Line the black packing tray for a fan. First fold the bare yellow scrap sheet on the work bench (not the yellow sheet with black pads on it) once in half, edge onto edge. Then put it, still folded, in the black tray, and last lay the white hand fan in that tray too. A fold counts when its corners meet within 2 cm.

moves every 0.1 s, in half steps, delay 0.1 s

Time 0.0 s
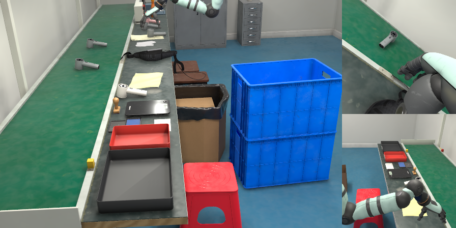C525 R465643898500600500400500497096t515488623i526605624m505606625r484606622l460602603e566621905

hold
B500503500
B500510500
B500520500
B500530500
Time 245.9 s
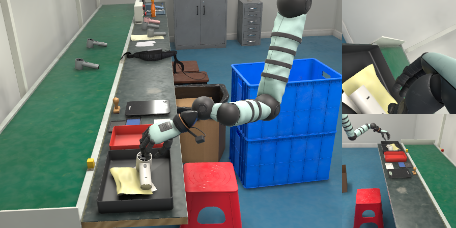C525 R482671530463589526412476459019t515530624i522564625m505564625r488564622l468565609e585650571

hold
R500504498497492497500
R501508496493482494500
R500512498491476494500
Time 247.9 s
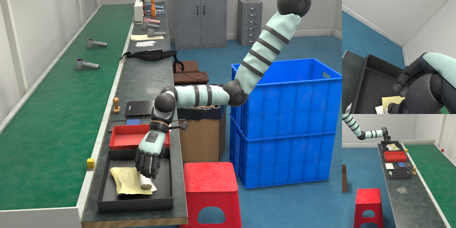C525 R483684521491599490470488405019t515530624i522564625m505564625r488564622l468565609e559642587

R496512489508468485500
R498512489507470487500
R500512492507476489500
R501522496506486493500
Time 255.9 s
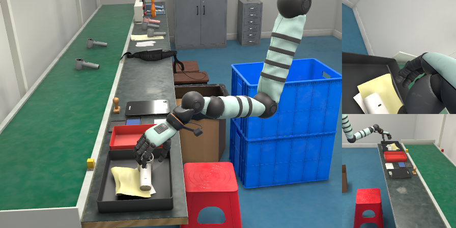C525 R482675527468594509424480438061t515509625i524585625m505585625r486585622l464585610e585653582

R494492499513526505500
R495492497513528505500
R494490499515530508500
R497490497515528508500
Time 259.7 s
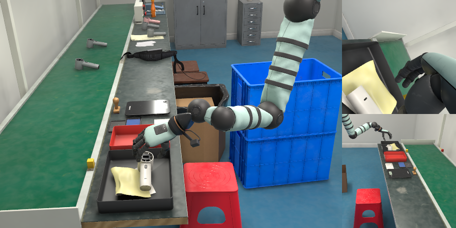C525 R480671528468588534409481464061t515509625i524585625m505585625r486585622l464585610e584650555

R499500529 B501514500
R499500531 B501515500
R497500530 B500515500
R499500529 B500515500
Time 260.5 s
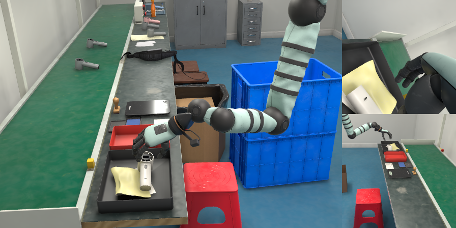C525 R480671528468589534409481464061t515509625i524585625m505585625r486585622l464585610e587653549

R498502534 B500517500
R500500533 B501517501
R500500533 B501517501
R498500534 B500517500
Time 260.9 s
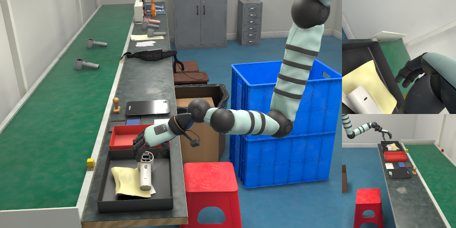C525 R480671528468588534409481464061t515509625i524585625m505585625r486585622l464585610e590654545

R500500535 B500517499
R498500533 B500517500
R498500534 B500517500
R499500537 B500517500
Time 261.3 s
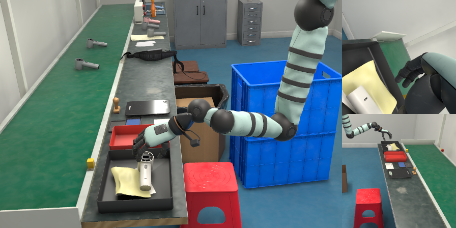C525 R480672528468588534409481464061t515509625i524585625m505585625r486585622l464585610e592655541

R500500535 B501517500
R498500534 B501518500
R498500534 B500518500
R498500534 B500517500
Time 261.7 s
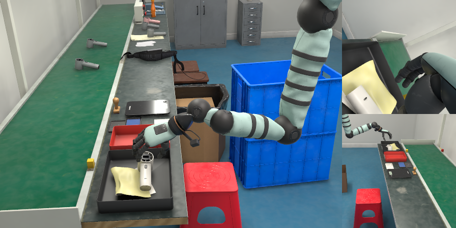C525 R480671528468588534409481464061t515509625i524585625m505585625r486585622l464585610e594655536

R500500535 B500517500
R498498534 B500517500
R500500533 B500517500
R498502534 B500517500
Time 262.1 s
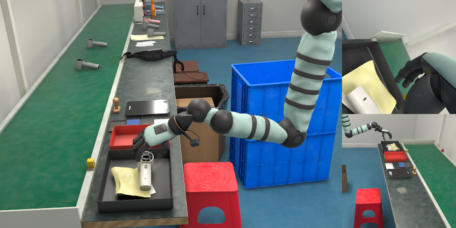C525 R480671528468588534409481464061t515509625i524585625m505585625r486585622l464585610e597656531

R498500534 B500517500
R498500533 B501517500
R498500533 B501516500
R498500533 B500516500
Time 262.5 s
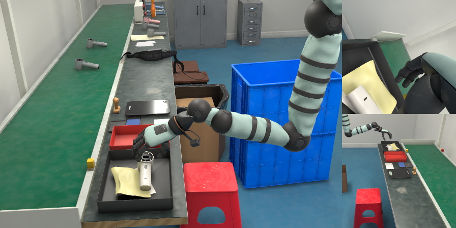C525 R480672528468588534409481464061t515509625i524585625m505585625r486585622l464585610e598656525

R500500533 B500516500
R500500533 B500516500
R497498532 B500515501
R499500531 B500515501
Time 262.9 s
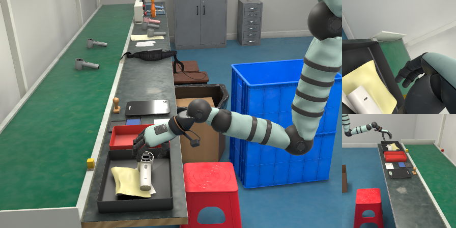C525 R480671528468588534409481464061t515509625i524585625m505585625r486585622l464585610e598656520

R499500529 B500515500
R499500529 B500514500
R497500528 B501514500
R499500529 B501514500
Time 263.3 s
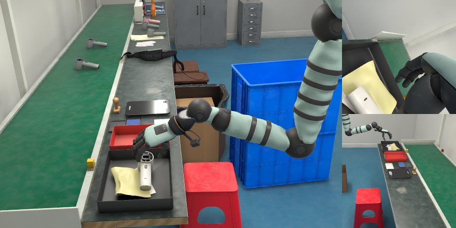C525 R480671528468588534409481464061t515509625i524585625m505585625r486585622l464585610e598656515

R498500526 B500513500
R500500527 B500513500
R500500527 B500513500
R499500522 B500512500
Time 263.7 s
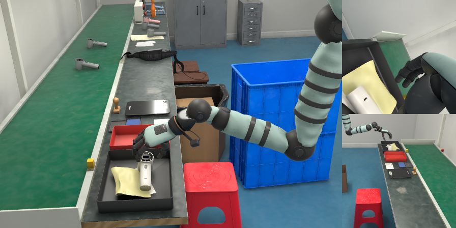C525 R480671528468588534409481464061t515509625i524585625m505585625r486585622l464585610e596656511

R499500522 B500511500
R498500524 B500511500
R499500522 B500511500
R500500518 B500510500
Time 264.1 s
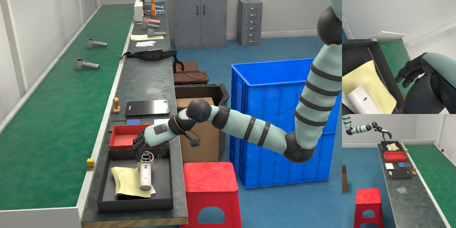C525 R480671528468588534409481464061t515509625i524585625m505585625r486585622l464585610e595655507

R499500520 B500509500
R500500518 B501509500
R500500516 B501509500
R498500516 B500508500
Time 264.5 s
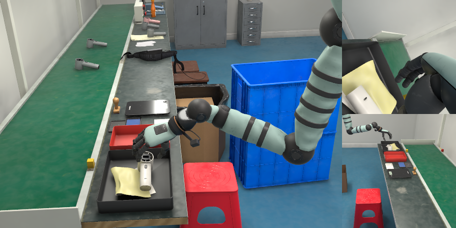C525 R480672528468588534409481464061t515509625i524585625m505585625r486585622l464585610e594655505

R498500516 B500507500
R501500515 B500507500
R499500512 B500506500
R500500510 B500506500
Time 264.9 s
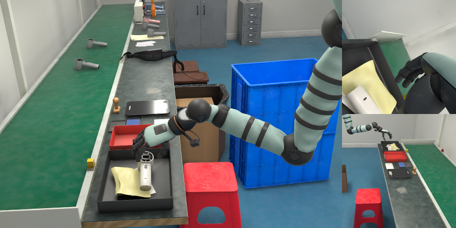C525 R479671528468588534409481464061t515509625i524585625m505585625r486585622l464585610e593655503

R499500512 B500505500
R500500508 B500505500
R500500508 B500504500
R501500506 B500503500
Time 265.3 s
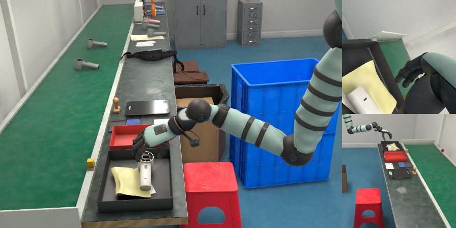C525 R480672528468588534409481464061t515509625i524585625m505585625r486585622l464585610e592654502

R499500506 B500502500
R499500504 B500502500
hold
R501500502
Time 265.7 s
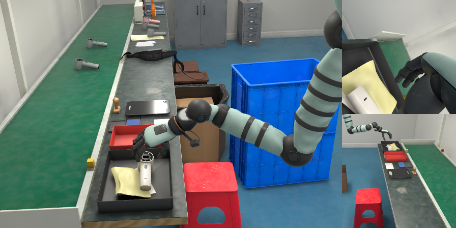C525 R480672528468588534409481464061t515509625i524585625m505585625r486585622l464585610e592654501

hold
hold
hold
R495508503501508496500t500504500i500497500m500497500r500497500l500499500
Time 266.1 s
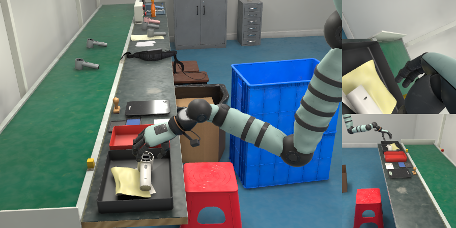C525 R480672528468588534409481464061t515509625i524585625m505585625r486585622l464585610e592654501

R492518508502516490500i500498500m500499500r500496500l501496500
R489526510503520488500t501509499i500496500m500498499
R487528511503522486500t500501500i500498500m500498500r500499500l500500499
R487530511506522485500i500499500l500501499
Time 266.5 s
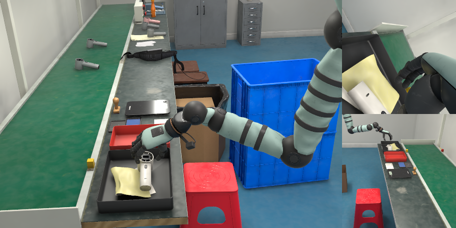C525 R478675530476590537405486473054t515514624i524582625m505584625r486582622l465582610e591654499

R489532512506524485500l500500499
R491532510503522486500m500499500l500499500
R493530511502516490500
R495530513503510495500
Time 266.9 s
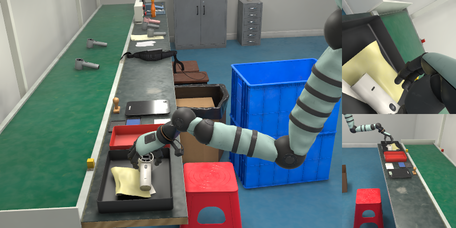C525 R477682533493591542401497489054t515513625i524581625m505582625r486582622l465582609e584652496

R498534516
R498534516
R500532516
R499526512500500500500
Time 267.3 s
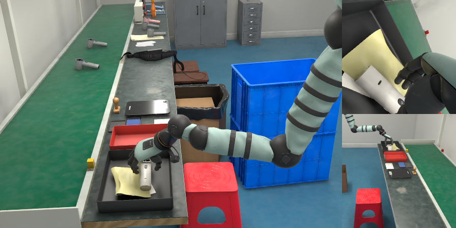C525 R476689536497590543400500494053t515513625i524581625m505581625r486582622l465582609e582652496

R501514506
hold
hold
hold
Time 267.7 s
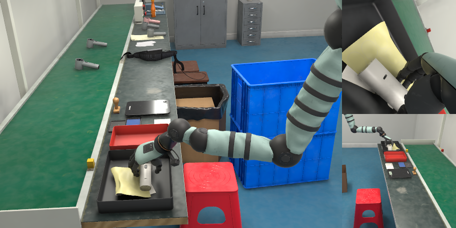C525 R476693538497590543400500494053t515513625i524581625m505581625r486582622l465582609e583652497

Rt500503500i500497500m500497500r500497500l501496500
Rt500505500i500495500m500495500r500495500l501495500
Ri500495500m500495500l501495500
Rt500504500i500495500m500495500r500495500l501494500
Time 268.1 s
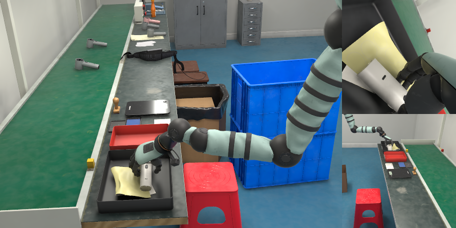C525 R476693538497590543400500494046t515516625i523577625m505578625r486578622l466577609e583652497

Rt500504500i500495500m500495500r500495500l501495500
Rt500504500i500495500m500495500r500495500l501495500
Rt500504500i500495500m500495500r500495500l501495500
R500500500t500505500i500495500m500495500r500495500l501495500
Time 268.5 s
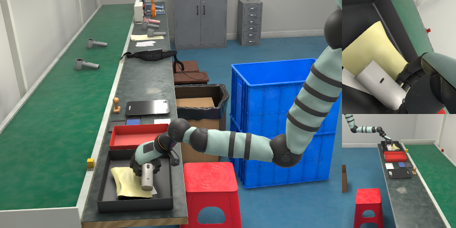C525 R476692538497590543400500494037t515520625i523572625m505572625r487572622l467571609e583652497

Rt500505499i500498499m500499499r500495500
Rt501518496i500493498m500497498l499500500
Rt502529491i499488496m500494497r500497499l500499500
Rt503532489i499485496m500492497r500495499l500499500
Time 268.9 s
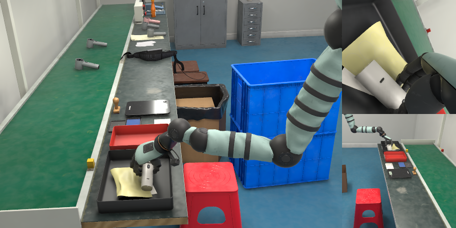C525 R476692538497590543400500494034t515522624i523570625m505570625r487568622l467569609e583652497

Ri499484496m500491498l500499500
Rt502530490i499483496l500498500
Rl499498500
Rm500490497l499498500
hold
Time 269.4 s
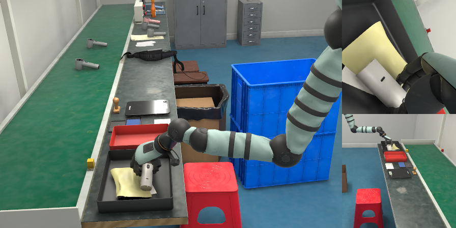C525 R476692538497590543400500494032t516523624i523570625m505570625r487568622l467569609e583652497

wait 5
R500480500m500491497l499498500
R500460500500502500500l499498500
R493456496500506500500
R487464493500512500500
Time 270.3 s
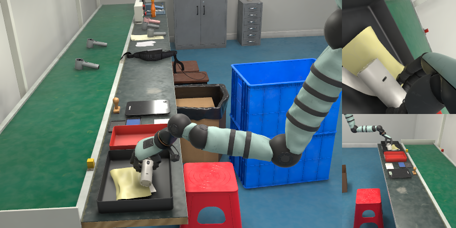C525 R476687538498590543400500495032t516523624i523570625m505570625r487568622l468568609e582652497

R482478490500522500500
R480488489500530500500
R477492486500534498500
R477494484502536499500
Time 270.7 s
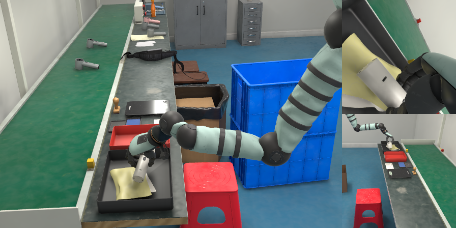C525 R473683536505591542401500513032t516523624i523570625m505570625r487568622l468568609e573648494

R475494484502536499500
R477496484500536498500
R480494489500530500500
R485494492502520500500
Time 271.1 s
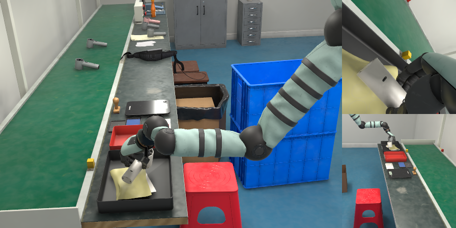C525 R468682532517590539408500539032t516523624i523570625m505570625r487568622l468568609e559640489

R495498497502510499500
R499500498500504498500
R500500500
Rt501530490r500494498l500498500
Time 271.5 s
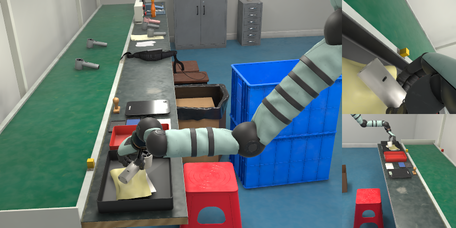C525 R467682531520590539411500545032t516523624i523570625m505570625r487568622l468568609e553636487

R496498499502498500500
R486502497509496498500
R475506494514492493500
R463506489518488492500
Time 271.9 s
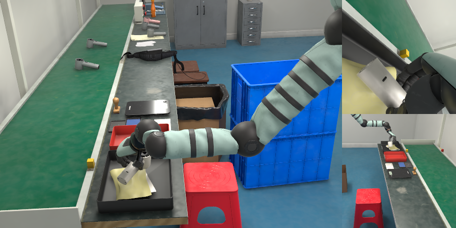C525 R465682531520588543410500543032t515523624i523570625m505570625r487567622l468567609e552635487

R465508490518488492500
R481512493514492495500
R494514501507498497500
R505514503
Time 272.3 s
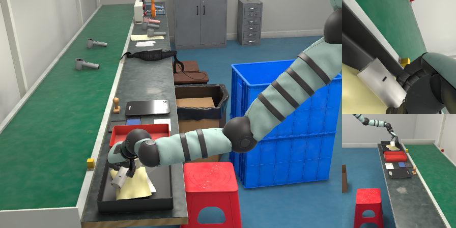C525 R459684530521582554407500537032t515523624i523570625m505570625r487567622l468567609e547631484

R506510501
R508510502
R509512504
R507512504
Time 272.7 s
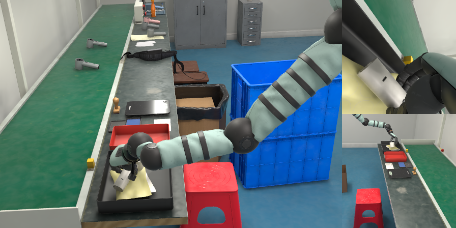C525 R461687531522581554407500537032t515523624i523570625m505570625r487567622l468567609e548631484

R505510503
R503508503
R505508503
R504506501
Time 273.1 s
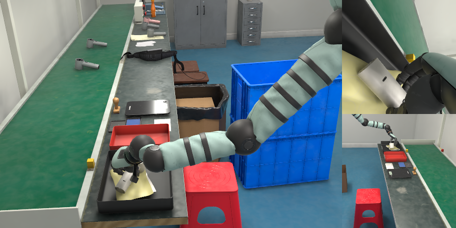C525 R462689531522581554407500537032t515523624i523570625m505570625r487567622l468567609e549633485

hold
hold
hold
R501500496
R499502494
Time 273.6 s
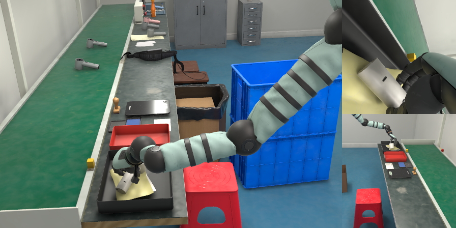C525 R462690531522581554407500537032t515523624i523570625m505570625r487567622l468567609e550633485

R499502494
R497500493
R498500491
R500500492
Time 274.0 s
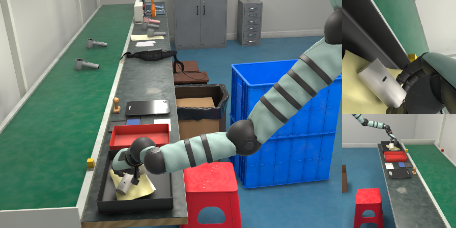C525 R462690530522581554407500537032t515523624i523570625m505570625r487567622l468567609e550633484

hold
hold
hold
Rt500530490l500498500
hold
